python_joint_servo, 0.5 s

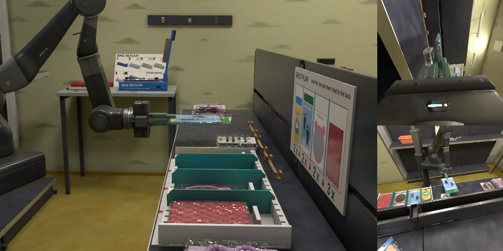R joints 47 54 111 20 -76 85, 337 -497 78, 40 -92 0, 0 0 100, 8. Torso joints 479. Base. Camera -819 -1061 342, 89 39 -22, 40 -92 0
arm.servo_j([0.822, 0.949, 1.939, 0.350, -1.334, 1.487])
arm.gripper.move(0.008)
torso.move(0.479)
base.move(0.000, 0.000, 0.000)

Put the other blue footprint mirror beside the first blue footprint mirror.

arm.servo_j([1.140, 0.961, 1.992, 0.034, -1.392, 1.567])
arm.gripper.move(0.006)
